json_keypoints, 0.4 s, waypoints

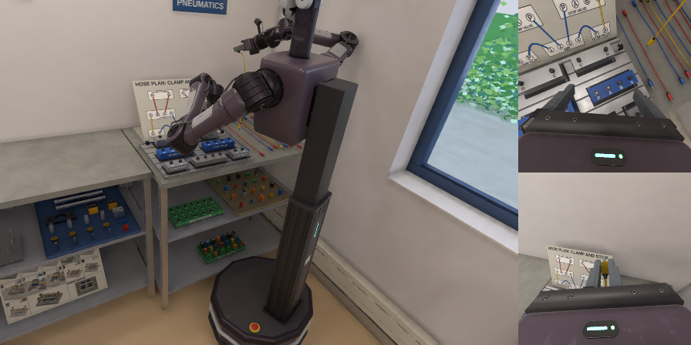R 542 -314 1304, 91 -3 -42, -3 -100 1, 13. L 462 -73 1013, 37 -44 -82, -76 -65 0, 110. Base. Camera -458 1032 1612, 43 -75 -51, -82 -56 14
{"right": {"points": [433.1, -310.6, 1353.9, 542.6, -298.1, 1303.5, 541.5, -330.7, 1303.7]}, "left": {"points": [417.9, -20.8, 1111.1, 412.9, -115.6, 1013.0, 511.8, -31.2, 1012.6]}, "base": [0.0, 0.0, 0.000]}

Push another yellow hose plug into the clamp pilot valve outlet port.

{"right": {"points": [433.2, -310.6, 1354.0, 542.4, -304.4, 1303.6, 541.7, -324.6, 1303.7]}, "left": {"points": [418.0, -20.7, 1111.0, 413.0, -115.5, 1012.9, 511.9, -31.1, 1012.5]}}
